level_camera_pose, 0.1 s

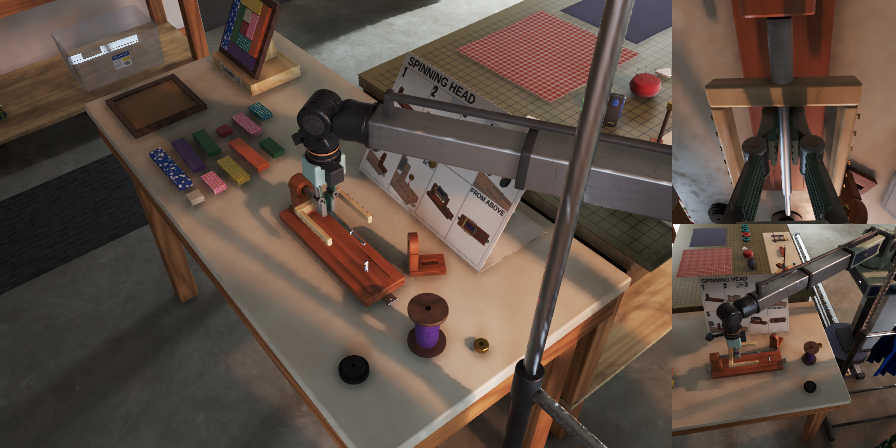R -85 909 992, -4 100 0, 82 4 58, 8. Camera 1011, -5 70 72, 100 7 0
R479727498496600500582504558008

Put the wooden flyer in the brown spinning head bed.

R478727499495600500582504558000
